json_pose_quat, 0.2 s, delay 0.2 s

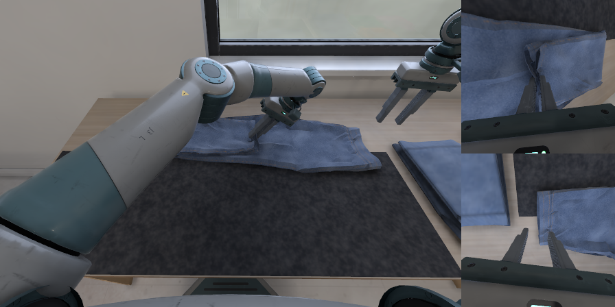R 592 -504 148, 0 0 -100, 18 98 0, 46. L 633 -89 28, 0 54 -84, 0 84 54, 11. Base. Head 0 52. Camera 131 -4 555, 62 0 -79, 0 -100 0
{"right": {"position": [0.592, -0.504, 0.148], "rotation": [0.001, -0.088, -0.996, 0.000], "gripper": 0.046}, "left": {"position": [0.633, -0.089, 0.028], "rotation": [0.000, 0.001, 0.960, 0.280], "gripper": 0.011}, "base": [0.000, 0.000, 0.000], "head": [0.002, 0.900]}

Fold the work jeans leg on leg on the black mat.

{"left": {"position": [0.633, -0.097, 0.029], "rotation": [0.000, 0.001, 0.969, 0.248], "gripper": 0.016}}
